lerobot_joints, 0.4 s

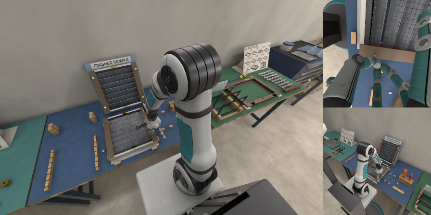R joints -7 15 137 0 29 53, 412 42 113, 0 0 -100, 69 -72 0, 14, tips 0 -15 146, 106 -35 135, 9 12 146, -9 12 147, -104 -34 137. Torso joints 753. Base. Camera 12 156 845, 59 -26 -76, -40 -92 0
{"j1.pos": -6.7, "j2.pos": 14.9, "j3.pos": 136.7, "j4.pos": -0.1, "j5.pos": 28.7, "j6.pos": 53.1, "grip.pos": 9, "thumb_x.pos": 0.0, "thumb_y.pos": -14.8, "thumb_z.pos": 146.2, "index_x.pos": 106.0, "index_y.pos": -34.7, "index_z.pos": 134.7, "middle_x.pos": 9.2, "middle_y.pos": 12.4, "middle_z.pos": 146.4, "ring_x.pos": -8.6, "ring_y.pos": 12.2, "ring_z.pos": 146.7, "little_x.pos": -104.2, "little_y.pos": -34.0, "little_z.pos": 136.6, "t1.pos": 753.4, "forward.pos": 0.0, "left.pos": 0.0, "turn_left.pos": 0.0}

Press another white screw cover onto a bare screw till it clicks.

{"j1.pos": -7.2, "j2.pos": 14.7, "j3.pos": 137.3, "j4.pos": -0.2, "j5.pos": 28.3, "j6.pos": 52.6, "grip.pos": 7, "thumb_x.pos": 0.0, "thumb_y.pos": -14.0, "thumb_z.pos": 145.8, "index_x.pos": 105.9, "index_y.pos": -34.1, "index_z.pos": 134.7, "middle_x.pos": 8.5, "middle_y.pos": 11.8, "middle_z.pos": 146.0, "ring_x.pos": -8.2, "ring_y.pos": 11.2, "ring_z.pos": 146.1, "little_x.pos": -108.5, "little_y.pos": -35.4, "little_z.pos": 132.6, "t1.pos": 753.4, "forward.pos": 0.1, "left.pos": 0.2, "turn_left.pos": 0.0}
